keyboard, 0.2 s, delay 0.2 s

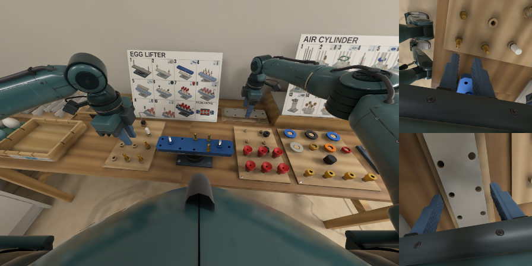R 232 414 518, 0 100 0, -10 0 -100, 72. L -223 330 268, 0 100 1, 9 -1 100, 21. Base. Head 0 49. Camera 456, 0 75 66, 100 0 0

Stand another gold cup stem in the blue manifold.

L> a9 f29 s2
